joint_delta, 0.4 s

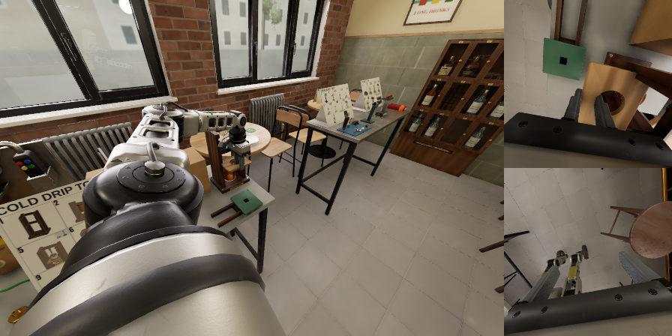R joints -14 120 20 127 115 -76 42, 325 -301 325, 0 0 -100, 0 -100 0, 110. L joints 69 85 -84 62 97 -76 -16, 345 643 160, 1 -2 -100, -14 99 -2, 23. Torso joints 479. Base. Head 60 35. Camera 84 76 588, 41 71 -58, 87 -50 0

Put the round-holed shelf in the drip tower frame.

R501499499500499500500500 L496473510398509493424477 E500500
